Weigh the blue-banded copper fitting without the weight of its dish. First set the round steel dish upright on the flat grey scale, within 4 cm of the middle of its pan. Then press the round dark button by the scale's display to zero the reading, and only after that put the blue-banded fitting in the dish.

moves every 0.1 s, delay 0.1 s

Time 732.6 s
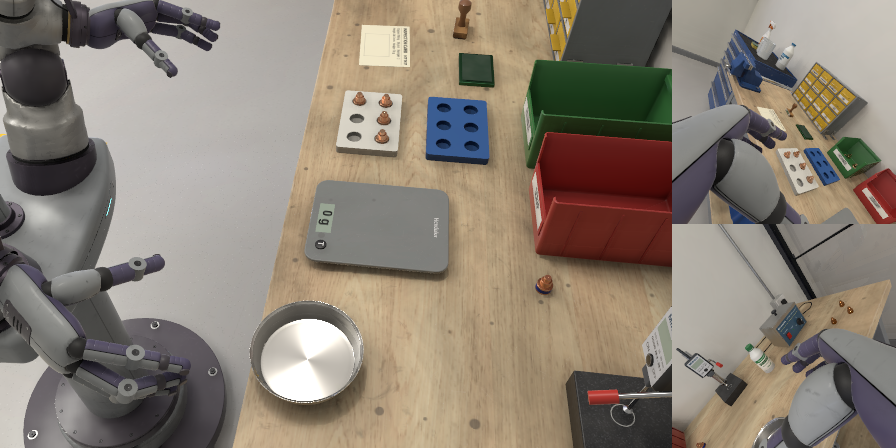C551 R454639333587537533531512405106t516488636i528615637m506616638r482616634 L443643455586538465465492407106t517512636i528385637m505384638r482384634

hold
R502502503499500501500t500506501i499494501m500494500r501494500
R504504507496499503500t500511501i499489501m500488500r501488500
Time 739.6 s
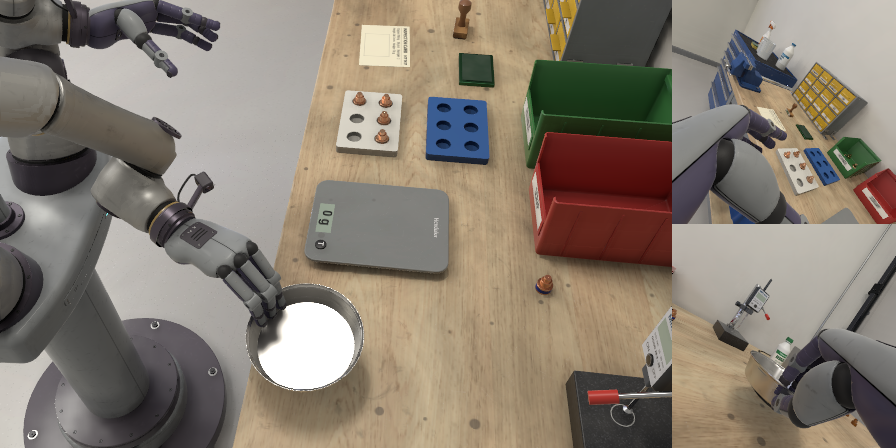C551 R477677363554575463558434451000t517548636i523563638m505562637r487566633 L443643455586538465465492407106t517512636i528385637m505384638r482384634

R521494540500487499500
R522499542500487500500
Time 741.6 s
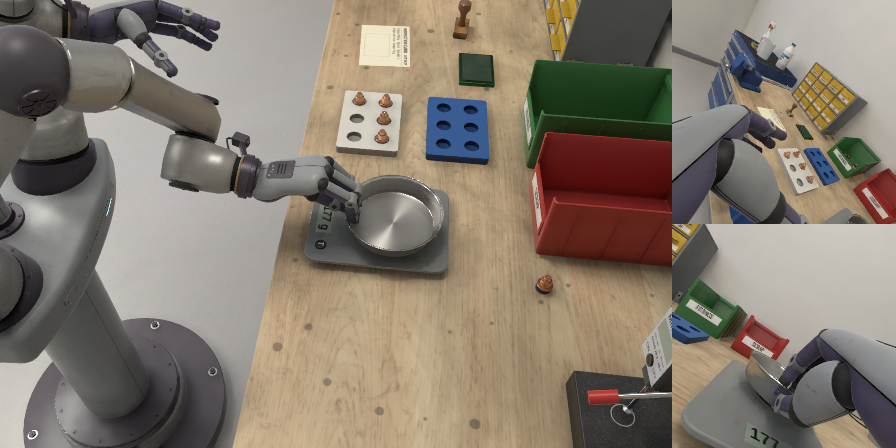C551 R504684410567574494573433487000t517547636i523563638m505562637r487566634 L443643455586538465465492407106t517512636i528385637m506384638r482384634

R500498500500500500500t500499500i500502500m500502500r500501500
R499491500501500503500t500499500i500502500m500502500r500502500
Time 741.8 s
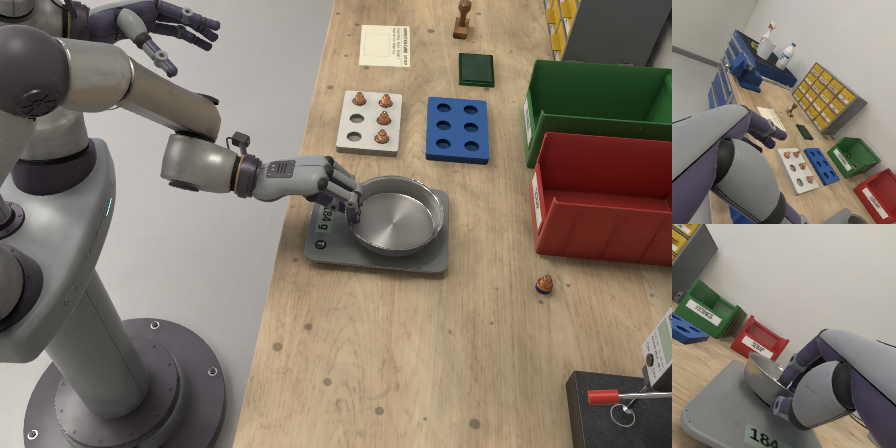C551 R504684410567574494573433487001t517546636i524564638m505563638r487567634 L443643455586538465465492407106t517512636i528385637m505384638r482384634

R498483500501501505500t500498500i500503500m500503500r500504500
R496476499501501508500t500488500i501508500m500509500r499509500
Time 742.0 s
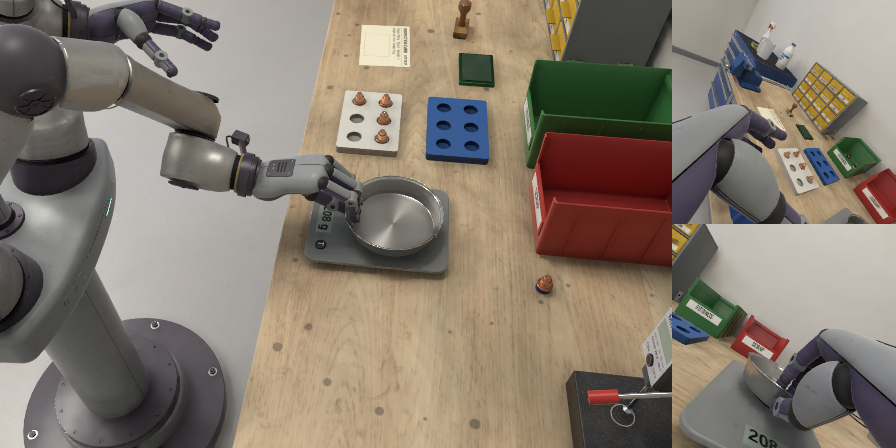C551 R504681410565576495575435486005t517544637i524565638m505564637r487568634 L443643455586538465465492407106t517512636i528385637m506384638r482384634

R494473496502501512500t500480499i501513500m500514500r499511500
R490477487503501515500t500477499i502516500m500516500r499512500
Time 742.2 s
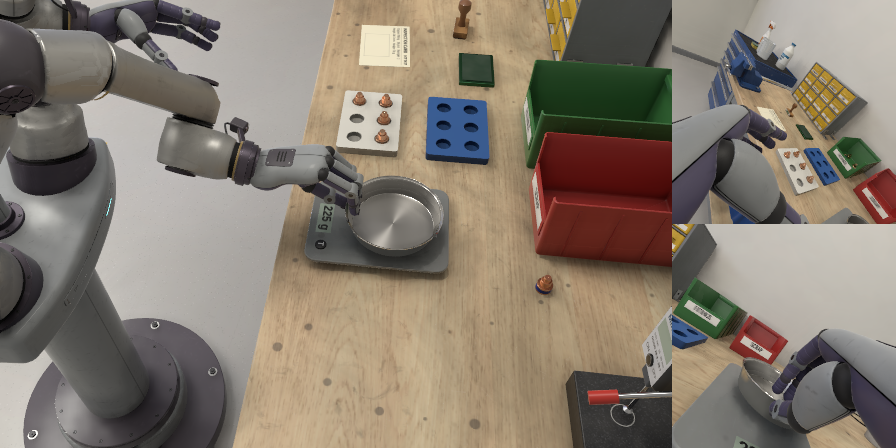C551 R503676410560580495579440485016t517538637i524570638m506570638r486574634 L443643455586538465465492407106t517512636i528385637m505384638r482384634

R487487479503501516500t500481500i502517500m500517500r499514500
R486495475503501515500t500487501i501513500m500513500r499514500
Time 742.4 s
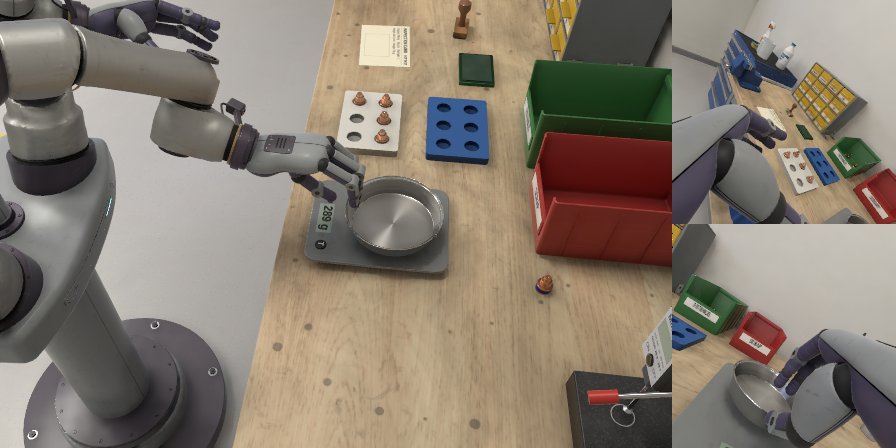C551 R500672406550586496585450482042t517522636i525581638m506580638r485582634 L443643455586538465465492407106t517512636i528385637m505384638r482384634

R487500475503501513500i501506500m500507500r499509500
R490502479502501509500r500503500
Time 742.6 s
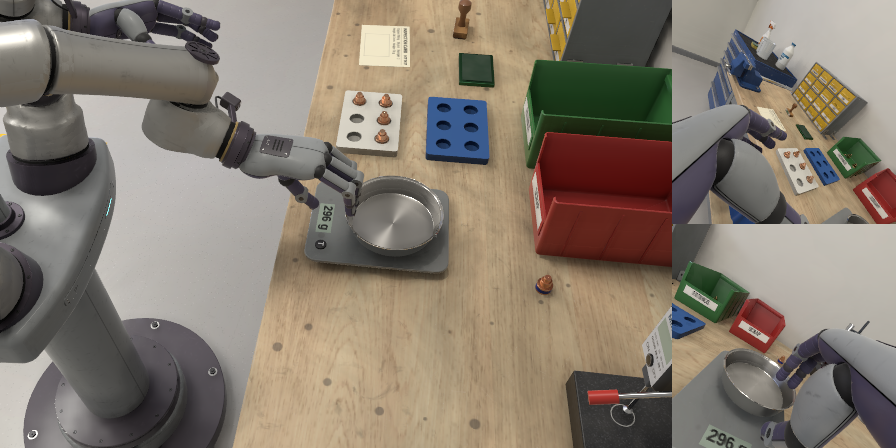C551 R496672401541591498589460480058t517514637i526589638m505589638r485591634 L443643455586538465465492407106t517512636i528385637m505384638r482384634

R493502485501500506500r500498500
R496501492
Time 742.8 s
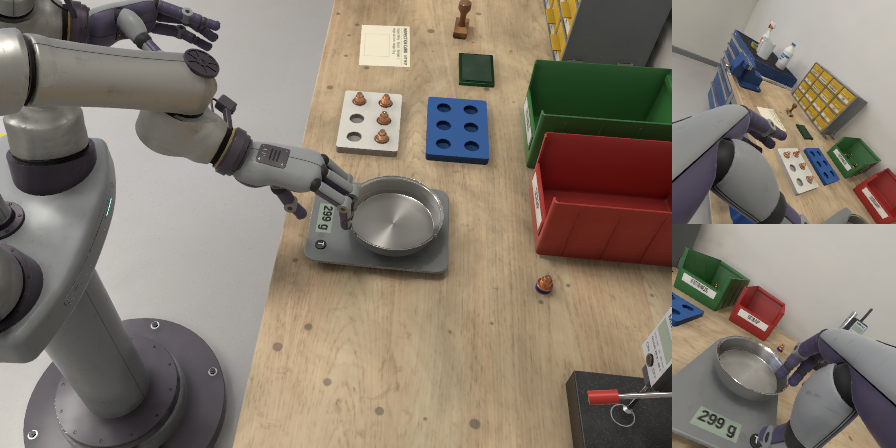C551 R494672397536593499591465479061t517513637i526590638m505590638r484592634 L443643455586538465465492407106t517512636i528385637m505384638r482384634

R498501497
hold
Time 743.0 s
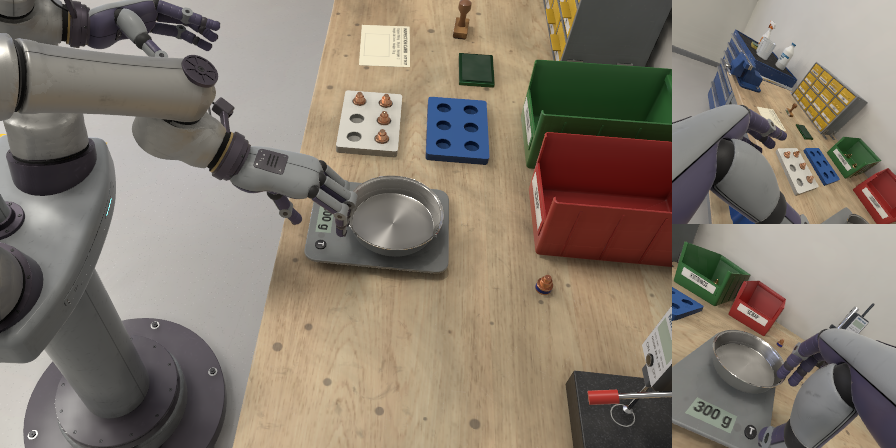C551 R493672396534594499592467480061t517513637i526590638m505590638r485591634 L443643455586538465465492407106t517512636i528385637m505384638r482384634

R500500499
Rt500501500
Rt517508501i501512499m500505501r500501500
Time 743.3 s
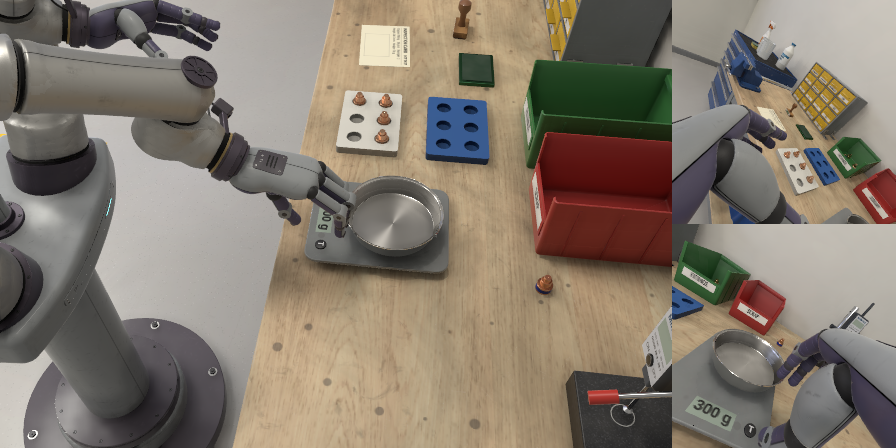C551 R493672396534594499592467480061t517513637i526590638m505590638r485590634 L443643455586538465465492407106t517512636i528385637m506384638r482384634

Rt546533492i503532494m500525502r499512500
Rt558558475i505551482m500556492r497537496
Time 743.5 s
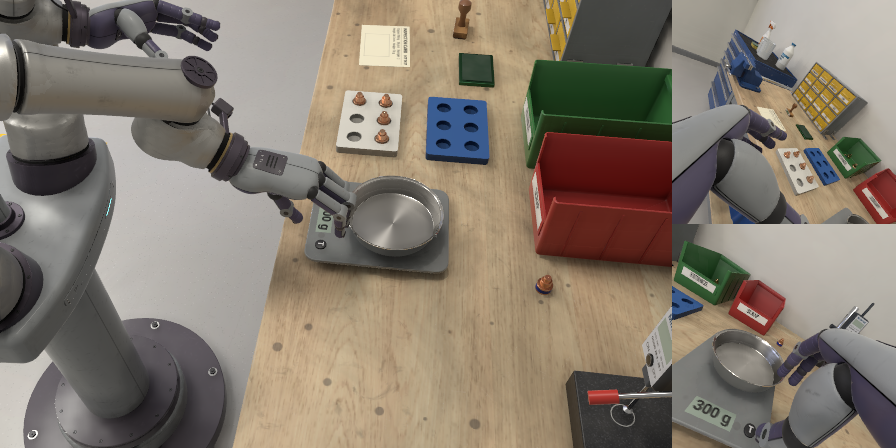C551 R493672396534594499592467480062t538523638i527603637m506598639r484594634 L443643455586538465465492407106t517512636i528385637m506384638r482384634

Rt539574456i506553471m500562481r494557482
Rt502571451i504535475m500547477r495548479
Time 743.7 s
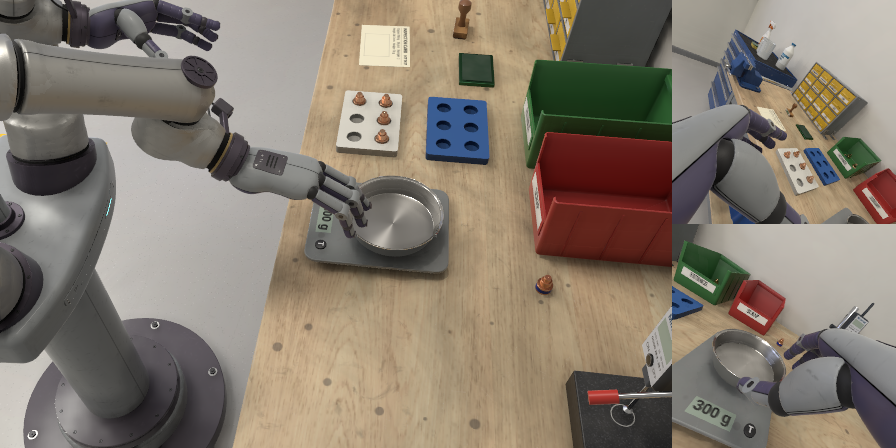C551 R493672396534594499592467480061t573554623i530632628m505631637r482616633 L443643455586538465465492407106t517512636i528385637m505384638r482384634

Rt484546468m500523484r497527482
Rt488519487i501505495r499511490
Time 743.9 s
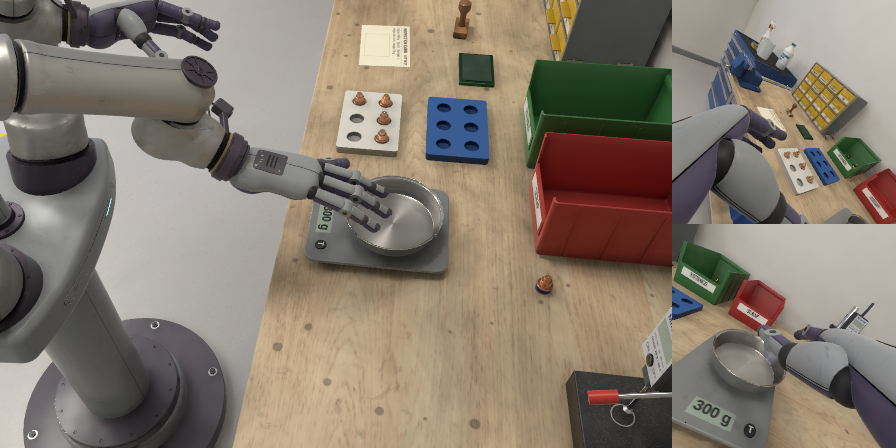C551 R493672396534594499592467480035t572607585i533656608m506663618r479652615 L443643455586538465465492407106t517512636i528385637m505384638r482384634

Rt495500502i499494507m500495504r499506494
Rt496485511i495461529m500462522r501486511
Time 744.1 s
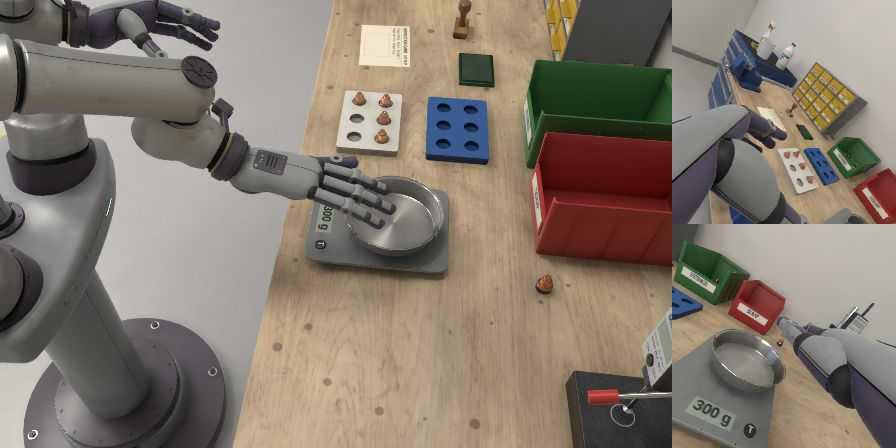C551 R493672396534594499592467480033t567611584i533656609m506664618r478656611 L443643455586538465465492407106t517512636i528385637m505384638r482384634

Rt487470514i492425533m500403514r507426524
Rt474457508i491413520m500388482r510391500
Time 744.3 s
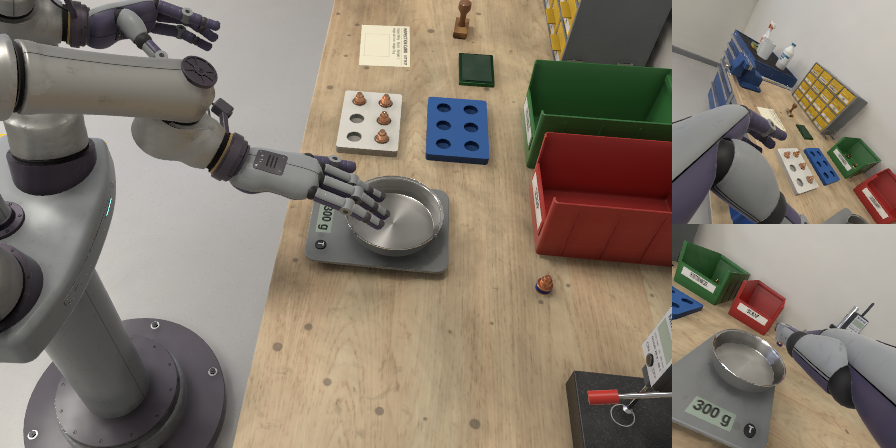C551 R493672396534594499592467480018t563603592i530634628m506641633r479647619 L443643455586538465465492407106t517512636i528385637m505384638r482384634

Rt465455495i494434501m500417461r508401468
Rt474469491i497466495
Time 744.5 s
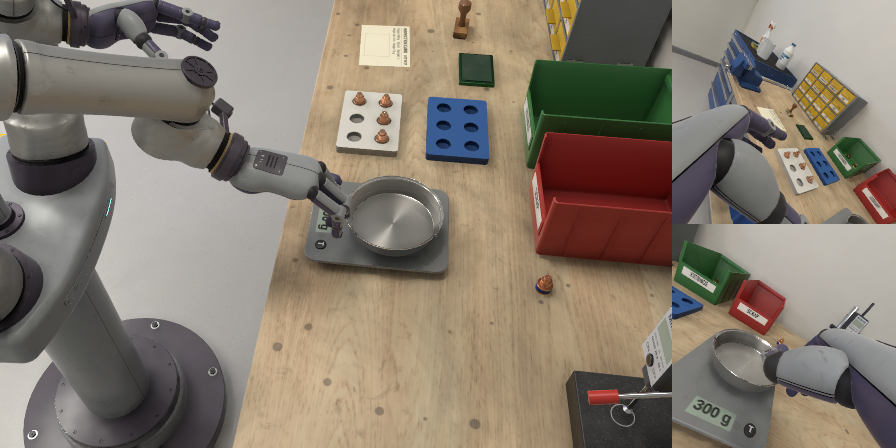C551 R493672396534594499592467480000t540568596i524565641m505546615r488550618 L443643455586538465465492407106t517512636i528385637m506384638r482384634

Rt484481493i499486496
Rt493496495i500496499m500497494r500495490
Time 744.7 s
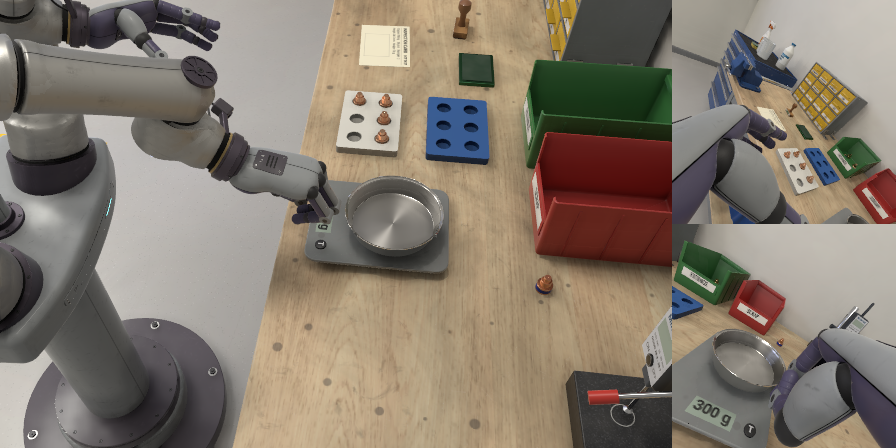C551 R493672396534594499592467480000t526552590i523554638m505538602r489534597 L443643455586538465465492407106t517512636i528385637m505384638r482384634

R500501500t497498498r500497492
R500507500t498498499i500499500r500498493
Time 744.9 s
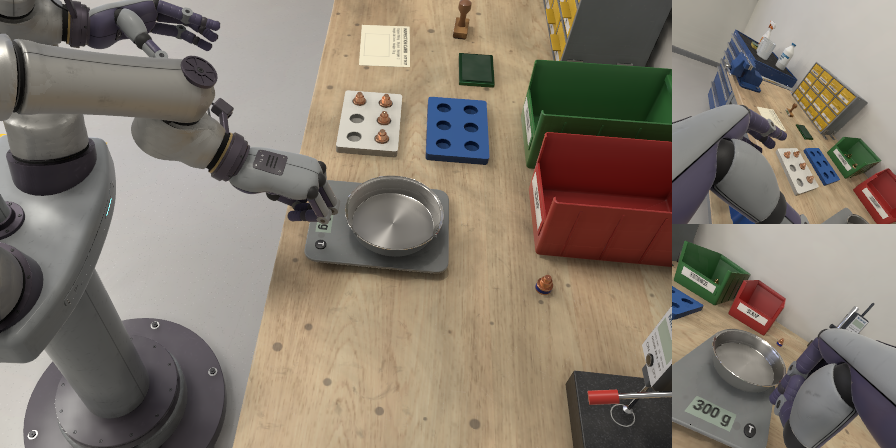C551 R493673396534594499592467480000t524550589i523553637m506537600r489532593 L443643455586538465465492407106t517512636i528385637m505384638r482384634

R500515500500500501500
R500523499500501501500
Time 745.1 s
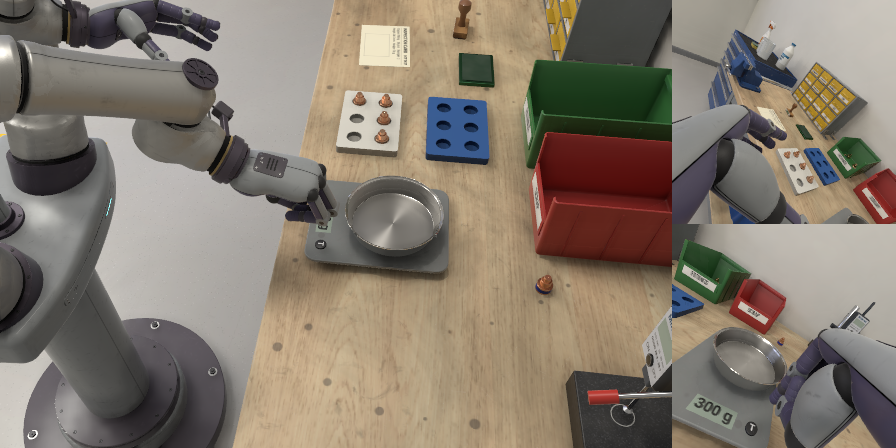C551 R493675396533594499592467480000t524549588i522552637m506536599r489531589 L443643455586538465465492407106t517512636i528385637m505384638r482384634

R500527499
R499523500
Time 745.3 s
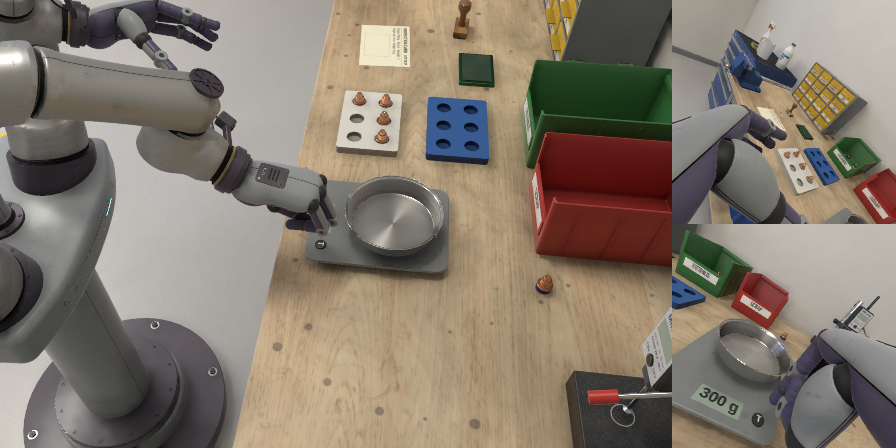C551 R493681395533594499592468479000t523549588i522552637m506536599r489531589 L443643455586538465465492407106t517512636i528385637m506384638r482384634

R499516500
R500509500
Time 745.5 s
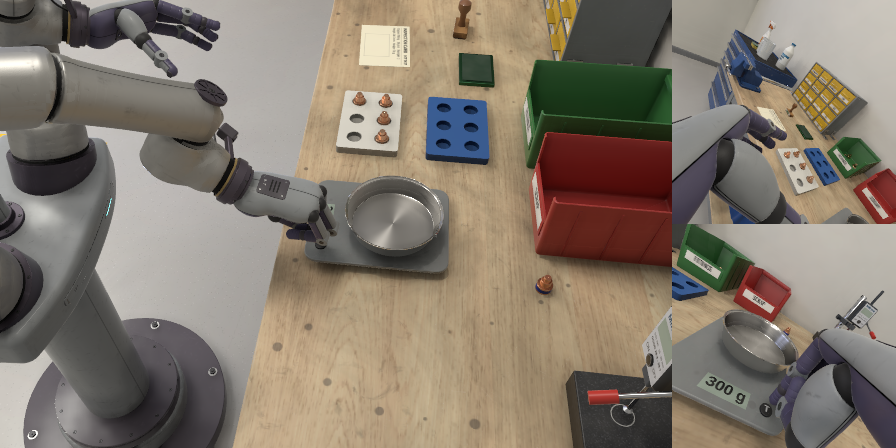C551 R493685395533594499592467479000t523549588i522552637m506536599r489531589 L443643455586538465465492407106t517512636i528385637m505384638r482384634

R500503500
hold
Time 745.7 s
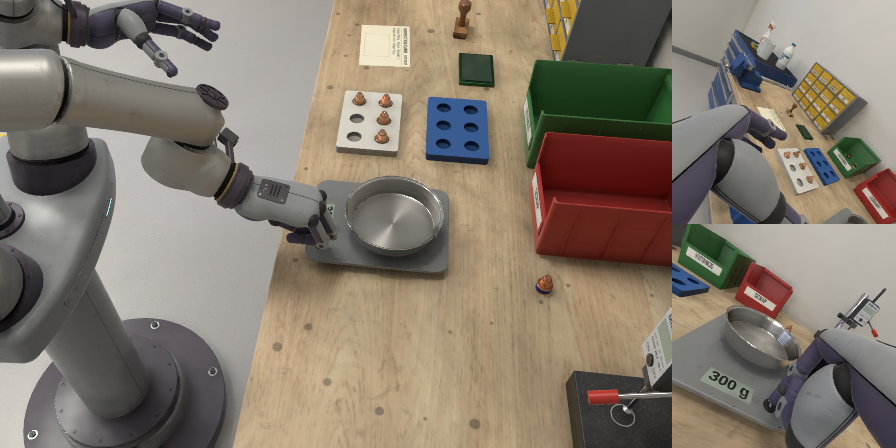C551 R493686395533594499592467479000t523549588i522552637m505536599r489531589 L443643455586538465465492407106t517512636i528385637m506384638r482384634

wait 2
R500501500
R501503500499500500500
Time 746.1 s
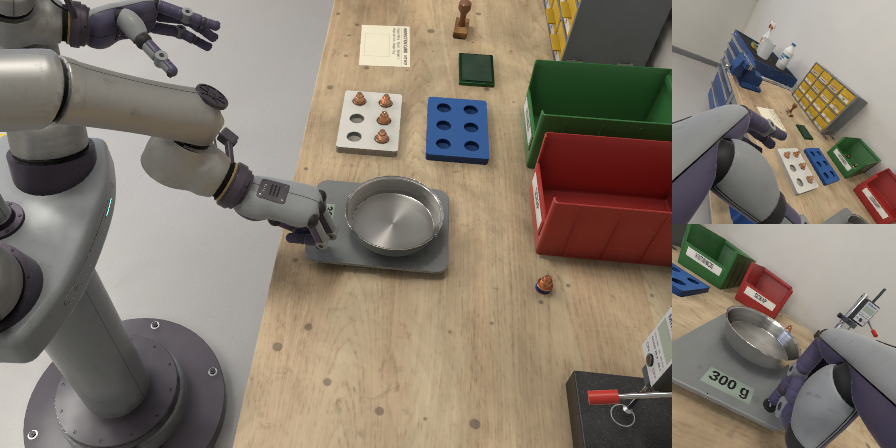C551 R493686395533594499592467479000t523549588i522552637m505536599r489531589 L443643455586538465465492407106t517512636i528385637m506384638r482384634

R501504500
R500504500
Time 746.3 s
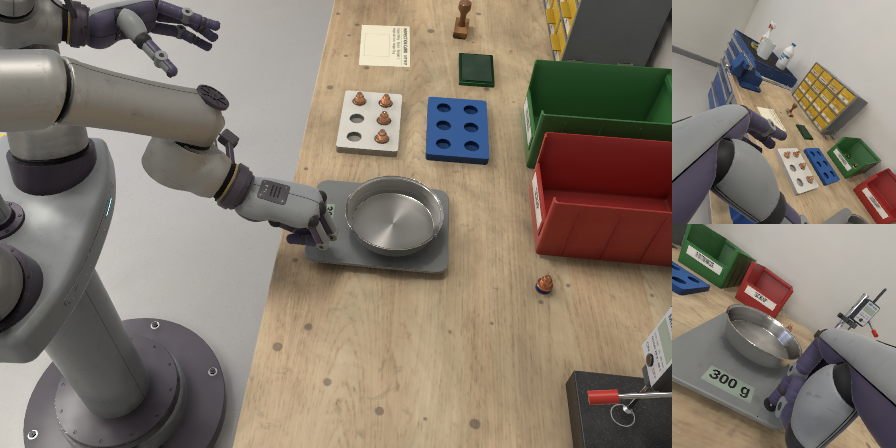C551 R493687395533594498592467479000t523549588i522552637m506536599r489531589 L443643455586538465465492407106t517512636i528385637m505384638r482384634

R499504499
R500504500
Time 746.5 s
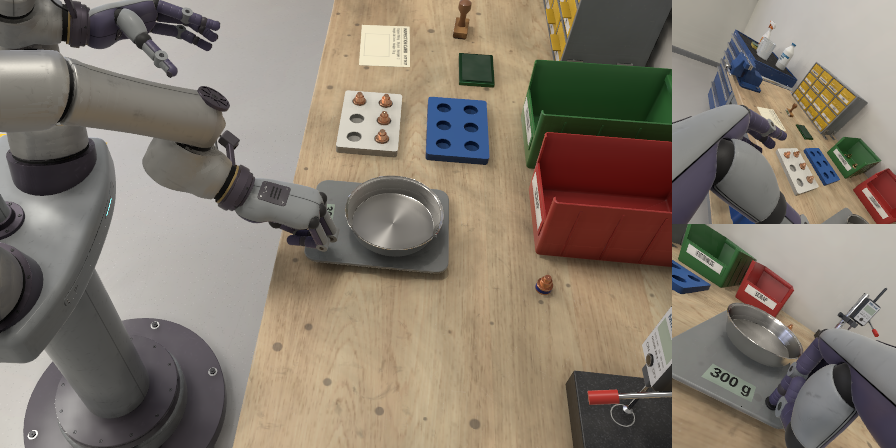C551 R493688395533594498592467479000t523549588i522552637m505536599r489531589 L443643455586538465465492407106t517512636i528385637m506384638r482384634

R500504500
R500500500
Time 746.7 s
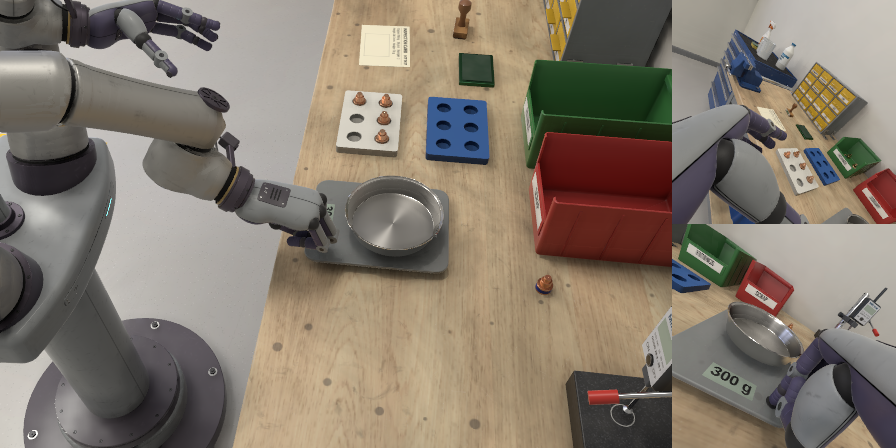C551 R493688395533594498592467479000t523549588i522551637m506536599r489531589 L443643455586538465465492407106t517512636i528385637m505384638r482384634

Ri500501500
hold
